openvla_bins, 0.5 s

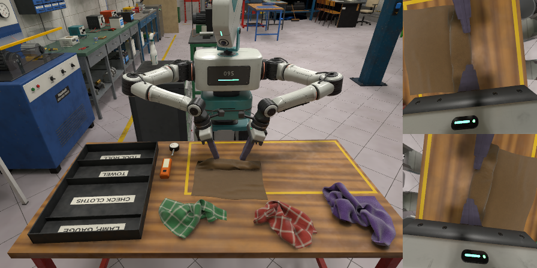R 67 98 1117, 33 80 51, -1 54 -84, 0. L 188 105 1112, -29 81 51, 1 -53 85, 0. Base. Camera 1535, -2 -85 -53

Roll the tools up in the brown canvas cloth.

127 120 118 128 124 132 30 131 117 117 127 133 124 30 128 128 128
